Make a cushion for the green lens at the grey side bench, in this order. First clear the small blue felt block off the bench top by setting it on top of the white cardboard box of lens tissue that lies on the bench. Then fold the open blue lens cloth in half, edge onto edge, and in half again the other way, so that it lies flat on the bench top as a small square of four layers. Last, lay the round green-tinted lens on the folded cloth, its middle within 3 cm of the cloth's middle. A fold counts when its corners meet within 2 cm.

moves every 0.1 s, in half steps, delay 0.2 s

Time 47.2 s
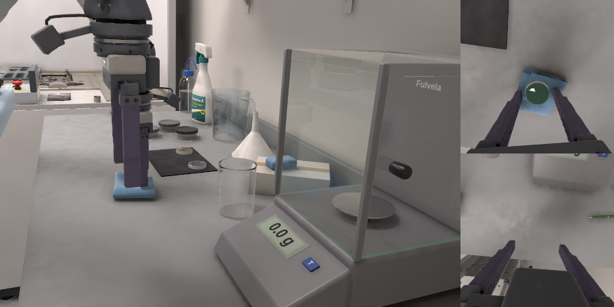C518 R470546375500600500537500407080e413442395 L457579451500600501559501419055e409462469

L499434502
L499416502
L499404502
L500406500
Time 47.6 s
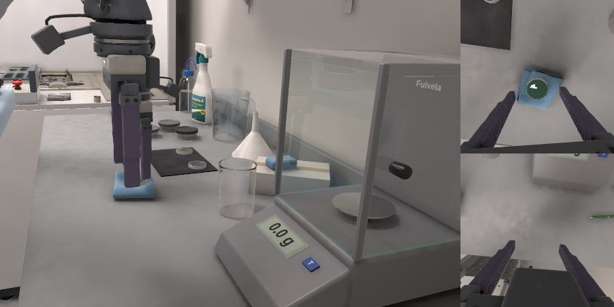C518 R470547375500600500537500407080e413442395 L457570451500600501559500419080e404457471

L500420500
L500440500
L500466500
hold
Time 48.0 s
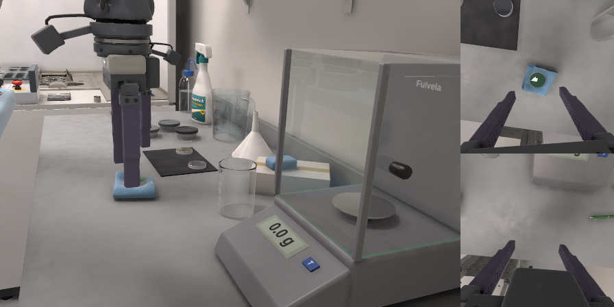C518 R470546375500600500537500407080e413442395 L457556451500600500559500419080e399453473

hold
hold
hold
hold
